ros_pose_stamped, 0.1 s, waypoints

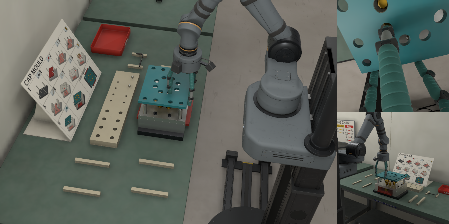R 372 -151 167, 1 1 -100, 51 -86 0, 88. Base. Camera 275 1118 1304, 9 -71 -70, -99 -16 4
pose: {position: {x: 0.3717, y: -0.1515, z: 0.1672}, orientation: {x: -0.965, y: -0.262, z: -0.004, w: 0.004}}
gripper: {position: 0.0875}
base: {forward: 0.0000, left: 0.0000, turn_left: 0.000}

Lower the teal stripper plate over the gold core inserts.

pose: {position: {x: 0.3718, y: -0.1529, z: 0.1652}, orientation: {x: -0.966, y: -0.259, z: -0.009, w: -0.010}}
gripper: {position: 0.0788}
base: {forward: 0.0000, left: -0.0007, turn_left: 0.000}
